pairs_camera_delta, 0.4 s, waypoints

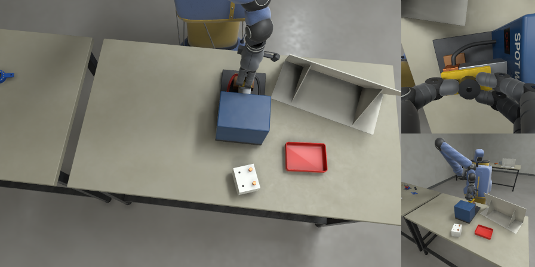R 170 -214 1162, 1 33 94, -31 90 -31, 23, tips 0 -24 158, 15 21 160, -15 21 160. Base. Camera 1192, -1 -32 -95

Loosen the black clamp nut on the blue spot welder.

position x=+0 y=+0 z=+0 rotation rx=-0.1 ry=-7.0 rz=-20.9 grip=-1 thumb thumb_x=+0 thumb_y=+0 thumb_z=+0 index index_x=+0 index_y=+0 index_z=+0 middle middle_x=+0 middle_y=+0 middle_z=+1 | base forward=+0 left=+0 turn_left=+0.0
